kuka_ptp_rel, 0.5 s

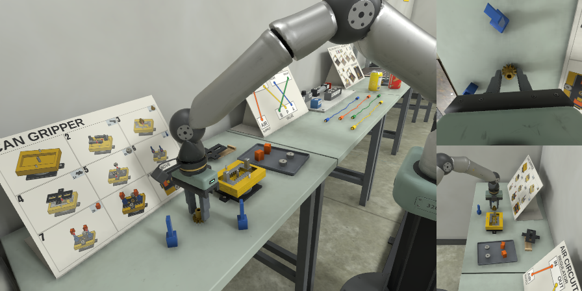R joints 42 51 -6 77 6 53 129, 483 -445 826, 0 0 -100, 4 -100 0, 33. Torso joints 478. Camera 804 -42 1229, -65 -64 -41, -67 73 -8

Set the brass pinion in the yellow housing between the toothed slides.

PTP_REL {A1 -0.04, A2 -1.01, A3 -0.13, A4 0.10, A5 -0.02, A6 0.90, A7 -0.29}
GRIP(0.5)
